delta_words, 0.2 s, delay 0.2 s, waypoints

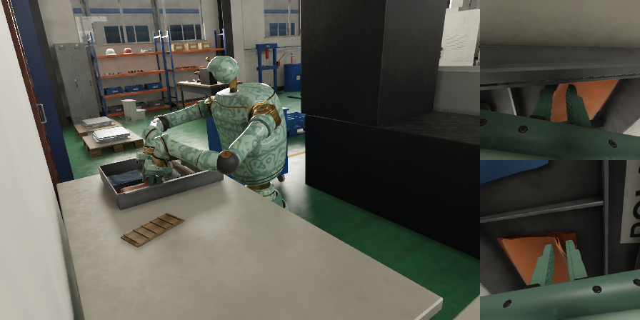R -468 533 1361, -19 95 -25, 81 30 51, 19. L -410 531 1260, -37 93 6, -85 -31 -42, 19. Base. Camera 570, -2 32 95, 100 7 0

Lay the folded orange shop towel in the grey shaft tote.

R right 3 up 3 away 1 ccw 1 L right 2 up 2 away 1 ccw 1 B500500500
